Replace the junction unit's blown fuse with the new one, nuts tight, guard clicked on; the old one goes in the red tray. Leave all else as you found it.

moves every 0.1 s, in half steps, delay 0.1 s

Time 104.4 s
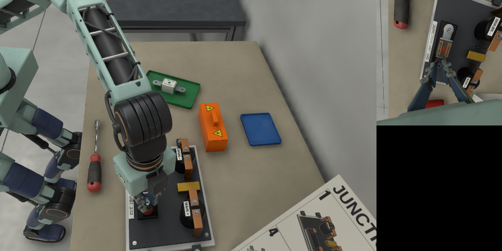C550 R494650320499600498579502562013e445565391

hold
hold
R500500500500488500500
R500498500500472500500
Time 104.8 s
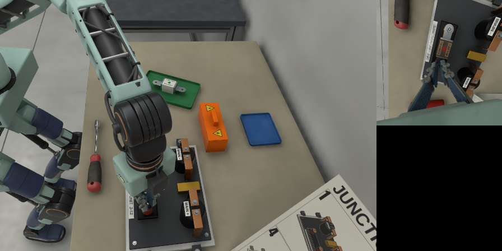C550 R494650320499600498577502564009e445565391

R500498502500444500500
R500498502500416500500
R500498502500400500500
R500498502500396500500
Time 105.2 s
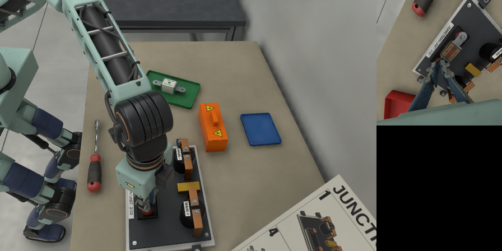C550 R494650320500600497530502595009e443562389

R500498500500394498500
R500498500502396499500
R500498502502394500500
R500498502500392500500
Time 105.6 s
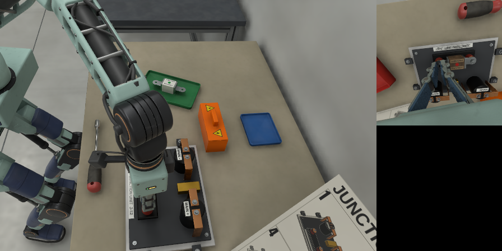C550 R494650320502600499461502592009e440559386

R500498502500394500500
R500498502500394500500
R500498500502396499500e489494485
R500498500502396500500
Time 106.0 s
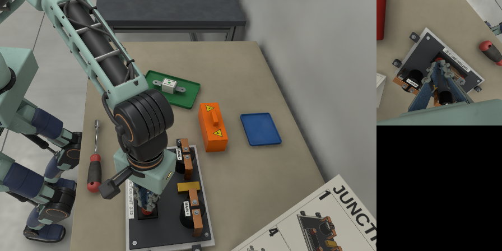C550 R495650320502600500407502536009e436557382

R500498502500396500500
R500498502500396500500
R500498500500392500500
R500498500502394500500
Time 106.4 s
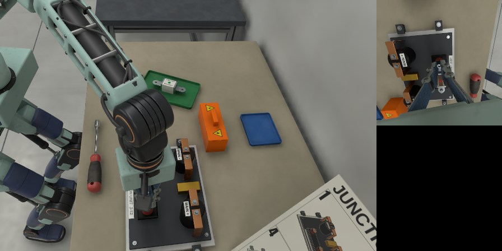C550 R495650320501600502414502450009e433555378

R500498500502394499500
R500498502500396498500
R500498502500392500500
R500498500500392500500
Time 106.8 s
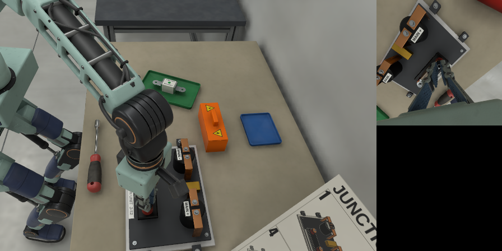C550 R495650320500600502466502406009e430554374

R500498500500394500500
R500498502500394500500
R500498502500396500500
R500498502502394499500
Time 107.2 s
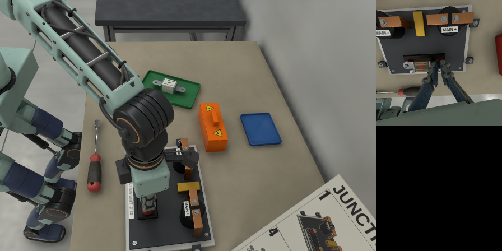C550 R495650320498600501553502415009e426553369

R500498500502394500500
R500498500500394500500
R500498500500394498500
R500498502500394498500
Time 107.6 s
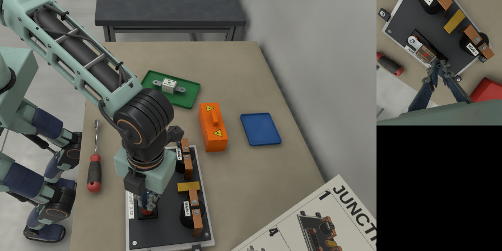C550 R494650320497600499595502470009e424554366

R500498502500396500500
R500498502500396500500
R500498500502414500500
R500498500502446500500
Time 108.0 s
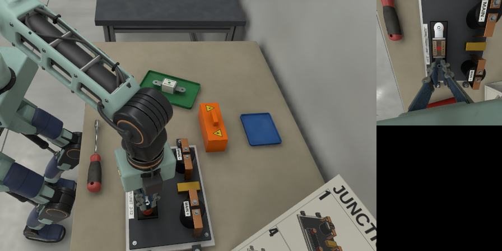C550 R494650320499600498586502551009e421554361

R500498502500470498500
hold
R500498500500498500500
hold
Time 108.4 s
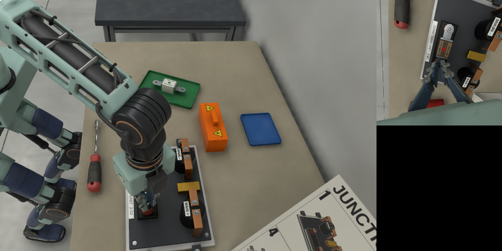C550 R494650320500600498579502562009e420554360

R500498500500500500514
R500498502500500500507
hold
R500500500
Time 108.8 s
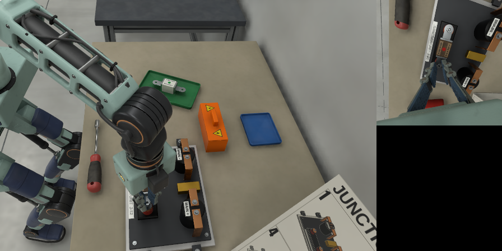C550 R494649320499600498578502562017e420554360

hold
R500492498
R500482498
R500482500500512500500
R500492500500528500500
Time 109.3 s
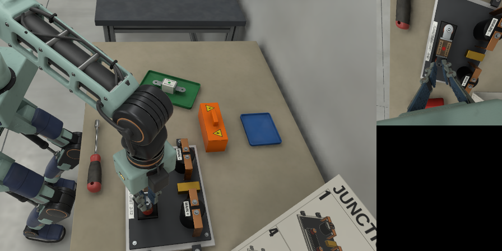C550 R494647320499600498578502562017e420554360

R500500500500556500500
R500500500500584500500
R500500500500600500500
R502500500500606500500
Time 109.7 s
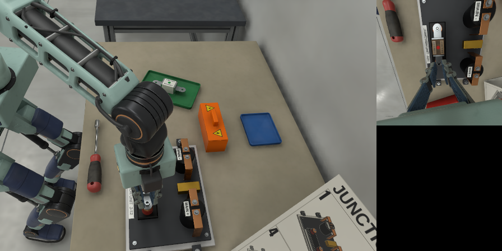C550 R494646320498600498597502526017e421553362

R502500500500606500500
R500500500500604500500
R500500500500606500500
R500500500500606500500
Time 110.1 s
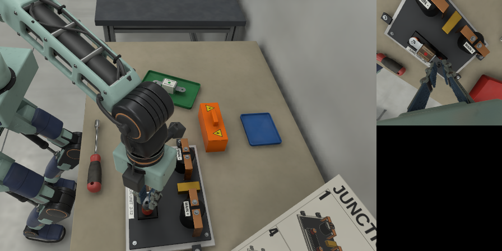C550 R495646320498600500586502448017e424553367

R500500500502606500500
R500500500502604500500
R500500500500604500500
R500500500500604502500
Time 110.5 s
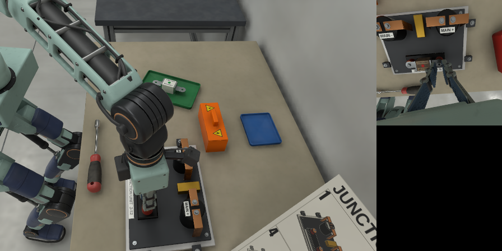C550 R495646320499600502522503403017e427553370

R500500500500604500500
R500500500500604500500
R500498500500606500500
R500500500500606500500
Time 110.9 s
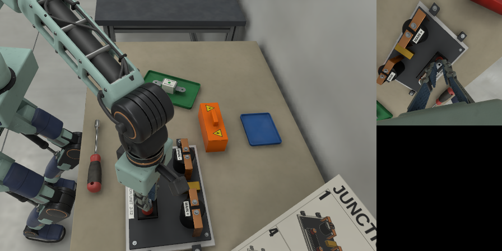C550 R495646320500600503446503416017e430553374

R500502500500606500500
R498502500500606500500
R500500500501606502500
R500500502502606500500
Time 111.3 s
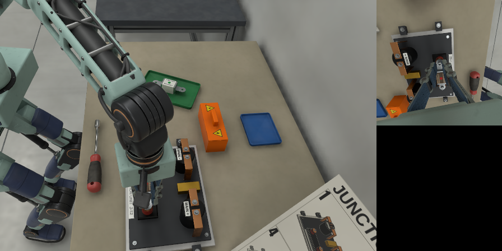C550 R495646320502600502402503480017e433554378

R500500500500604500500
R500500500500606500500e519512523
R500500500500606500500
R500500500500604502500
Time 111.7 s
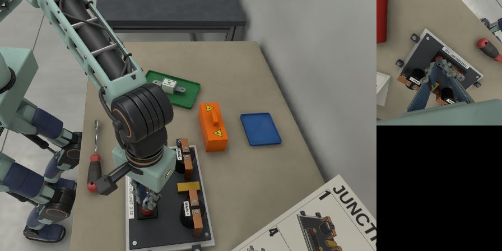C550 R495646320503600500424502564017e437557384

R500500500500606502500
R502502500500606500500
R500500500500604500500
R498500500500606500500
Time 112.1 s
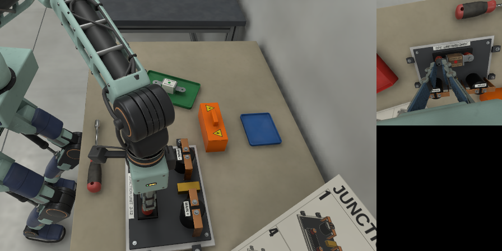C550 R495646320502600498494502600017e441560387

R500500500500604500500
R500500500500604502500
R500500500500582502500
R500500500500558500500e514514511
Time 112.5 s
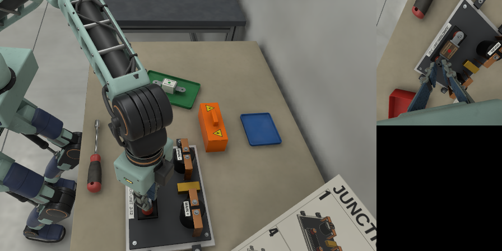C550 R494646320499600498565502576017e444563390

R500506500500530500500
R500516500
R500518498
R498514500500500500500
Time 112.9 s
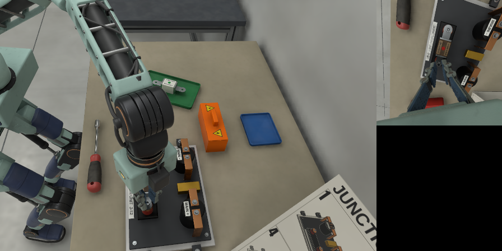C550 R494648320499600498579502562017e445565391

hold
R500502500
hold
hold
R500500500500500500484
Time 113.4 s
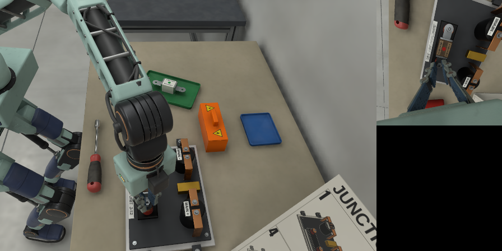C550 R494650320499600498579502562017e445565391

hold
hold
hold
hold
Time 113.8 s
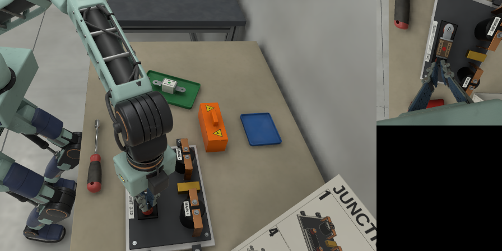C550 R494650320499600498579502562010e445565391

hold
R500500500500494500500
R500498500500482500500
R500498502500460500500
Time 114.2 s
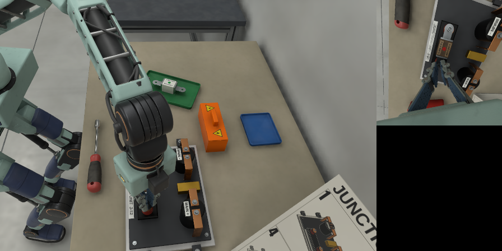C550 R494650320499600498576502565009e445565391

R500498502500430498500
R500498502500404498500
R500498502500396500500
R500498500500394500500
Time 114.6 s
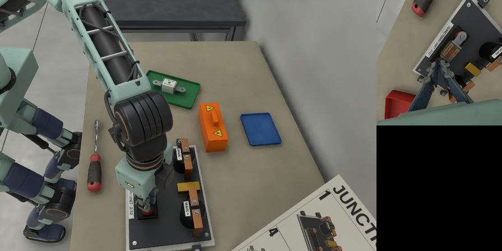C550 R494650320501600497539502592009e443562389

R500498500502394500500
R500498500502394500500
R500498500500396498500
R500498500500396498500
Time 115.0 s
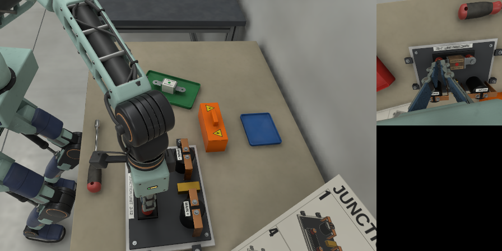C550 R495649320501600499460502592009e440559385

R498500500500396500500
R500500500500394500500
R500500500500396500500
R500498500500396500500
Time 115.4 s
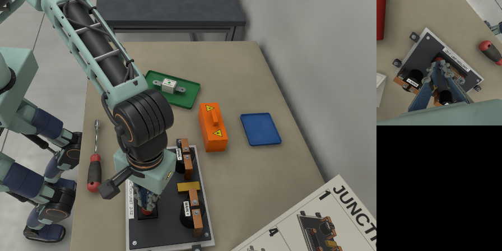C550 R495649320502600501406502535009e436557381

R500500500500394500500e489494487
R500500500500396500500
R500500500500394500500
R500500500500394500500
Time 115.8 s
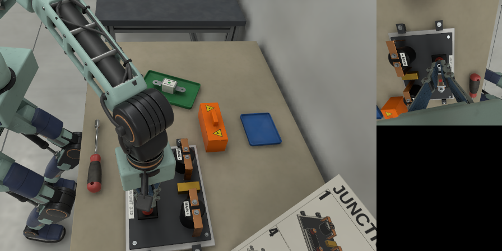C550 R495649320501600502414502449009e432555377

R500500500500394500500
R500500500500396500500
R500500500502396500500
R500500500502394500500
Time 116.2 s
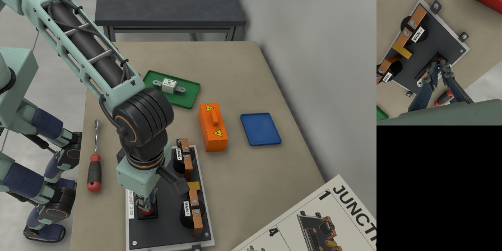C550 R495649320500600502467502406009e430554374

R500500500500396500500
R500500502500396498500
R500500502500396498500
R500500500500394500500
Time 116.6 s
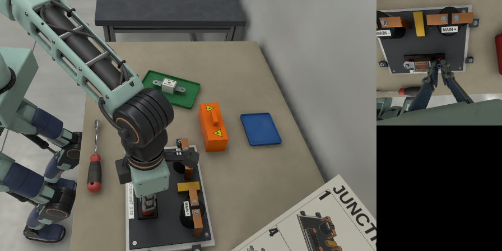C550 R494649320498600501553502415009e426553368

R502500500500392500500
R502500500500394500500
R500500500500394500500
R500500500500396498500
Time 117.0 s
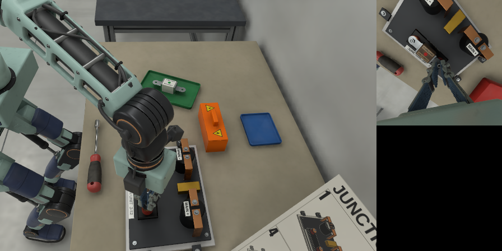C550 R494649320497600499596502470009e424554365

R500500500500396498500
R500500502500404500500
R500500502500428500500
R500498500502458500500
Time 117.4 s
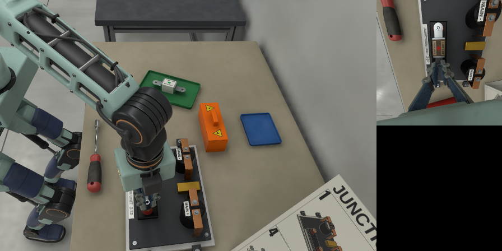C550 R494649320499600498586502551009e420554360

R500498500502482500500
hold
R500500500498500500500
hold
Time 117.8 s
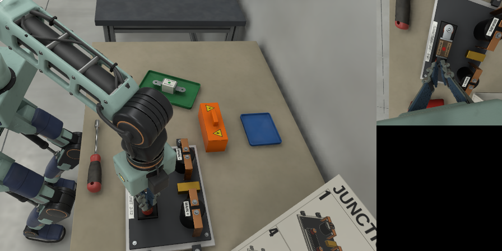C550 R494649320499600498579502562009e420555359

R500500500500500500500
R500500500502500500514
R500500500500500500507
hold
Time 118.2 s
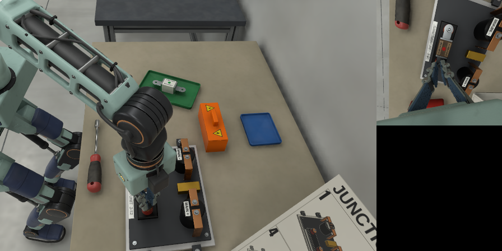C550 R494649320499600498578502562009e420555360

hold
R500498500
R500486500
R500480500500506500500
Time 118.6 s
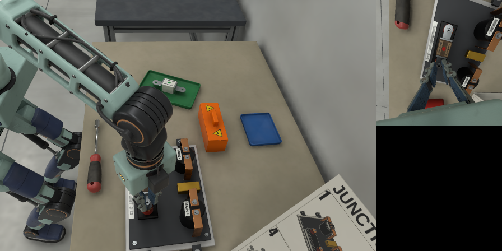C550 R494649320499600498578502562017e420554360

R500486500500518500500
R500498500500540500500
R500500500500570500500
R500500500502594500500
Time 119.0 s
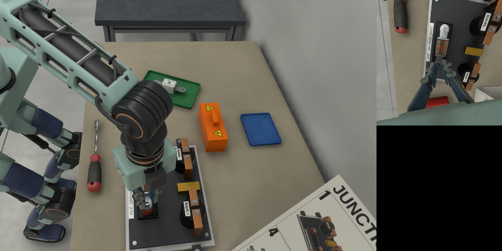C550 R494646320499600498587502549017e420553361

R502500500500604500500
R500500500500604500500
R500498500500608500500
R500500500500606500500
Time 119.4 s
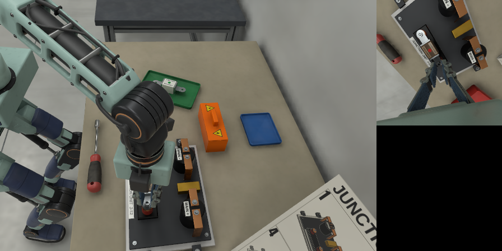C550 R494646320498600500597502476017e423553365

R500502500500604502500
R500500500500604502500
R500500500500604500500
R500500500500604500500
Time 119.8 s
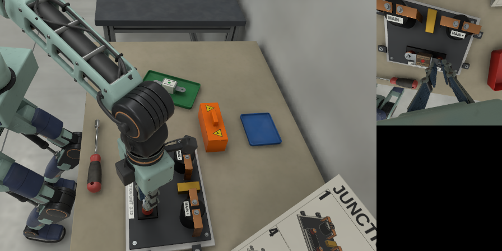C550 R495646320498600501550502413017e426553369

R500500500500606500500
R502500500500606500500
R500500500500606500500
R500500500500604500500
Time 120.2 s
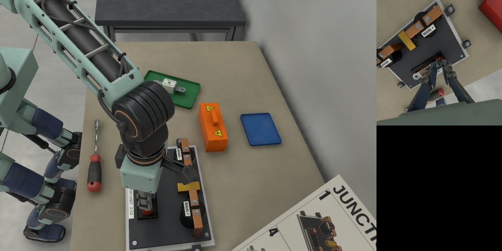C550 R495646320500600502464502407017e429553374

R500500500500606500500
R500500500500604500500
R500500500500604500500e520508521
R498500500500606500500
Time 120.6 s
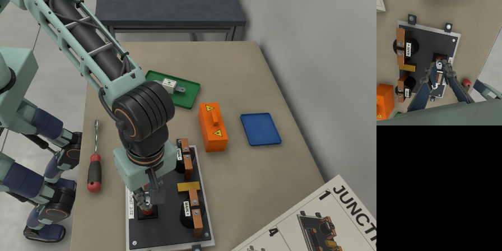C550 R495646320502600502408502462017e433554378

R500500500500604500500
R500500498500606500500
R500502500500604500500
R500502502500606500500
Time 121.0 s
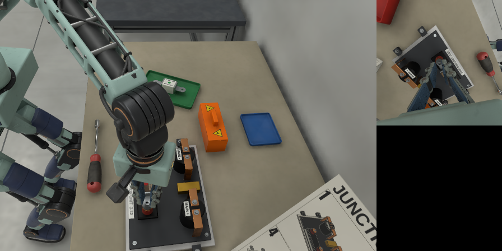C550 R495646320503600501405502530017e435556381

R500500500500604500500
R500500500500606500500
R500500500500606500500
R500500500500606500500
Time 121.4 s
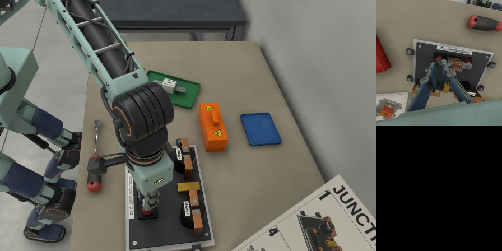C550 R495646319502600499455502589017e438558385

R500500500500606500500
R500500500500604500500
R500500500500606500500
R500500500500596500500
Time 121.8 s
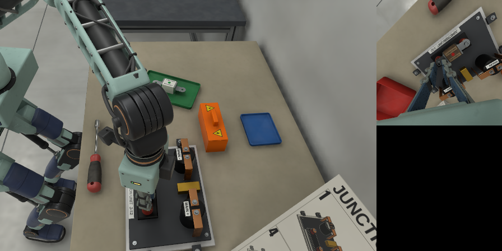C550 R494646320501600498541502591017e442561389

R500502500502572500500e518518512
R500504500500544500500
R500512500500518502500
R500516500
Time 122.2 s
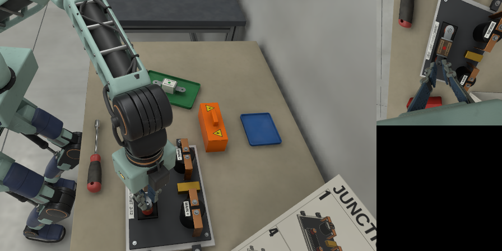C550 R494646320500600498577502563017e445563391

R498514500500500500500
R498510500
R500504500
hold
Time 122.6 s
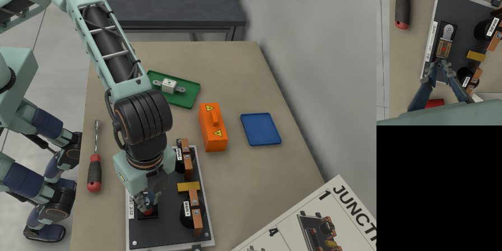C550 R494649320499600498579502562017e445564391

hold
R500500500500500500484
hold
hold
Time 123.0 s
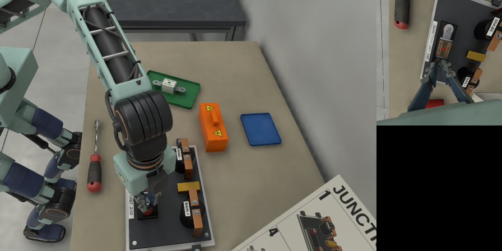C550 R494649320499600498579502562010e445565391

hold
hold
R500498500500488500500
R500496500500472500500
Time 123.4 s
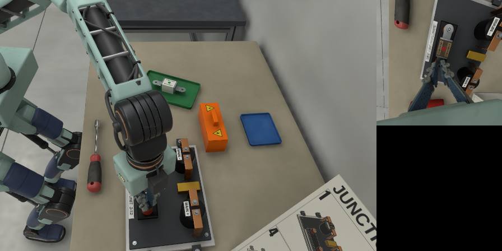C550 R494649320499600498578502563009e445565391

R500498500500444500500
R500500500500416500500
R500500500500400500500
R500498500500396500500
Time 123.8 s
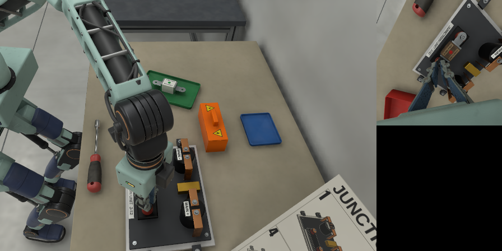C550 R494649320500600498538502593009e444563389

R500498500500396498500
R500500502500394498500
R500500502500394500500e487490487
R500500500500396500500
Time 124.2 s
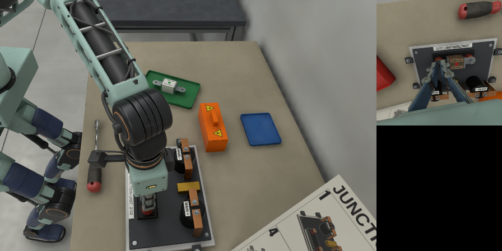C550 R494649320502600499461502592009e440559386

R500500500500394500500
R500500500500396500500
R500500500500394500500
R500500500500394500500
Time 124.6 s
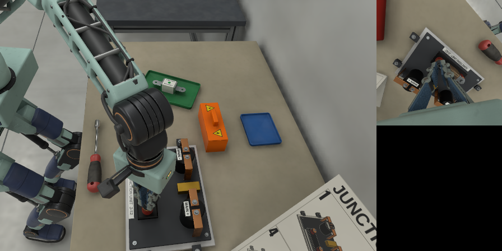C550 R495649320502600501404502527009e436556381

R500498500500394500500
R500500500500396500500
R500500500500394500500
R500500500502394500500
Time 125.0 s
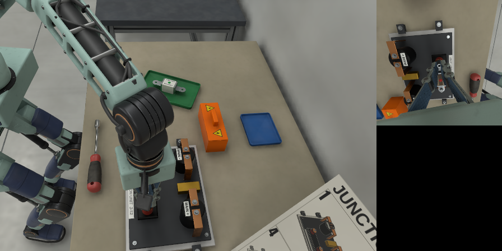C550 R495649320501600502409502458009e433555378

R500500500502396500500
R500500500500396500500
R500500502500394498500
R500500502500394500500
